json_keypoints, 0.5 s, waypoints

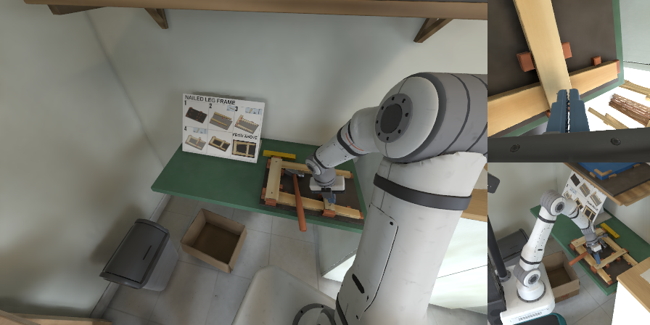R 485 66 894, 13 -45 -88, 13 -88 46, 2. Base. Head 29 47. Camera -8 189 1508, 60 33 -73, 49 -87 0
{"arm": {"points": [469.0, 119.7, 1000.3, 483.7, 75.4, 889.2, 486.5, 56.3, 899.4]}, "base": [0.0, 0.0, 0.000], "head": [0.507, 0.821]}

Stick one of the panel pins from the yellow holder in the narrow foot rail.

{"arm": {"points": [467.4, 136.5, 979.2, 484.8, 72.6, 878.6, 487.1, 57.0, 890.9]}, "head": [0.509, 0.821]}
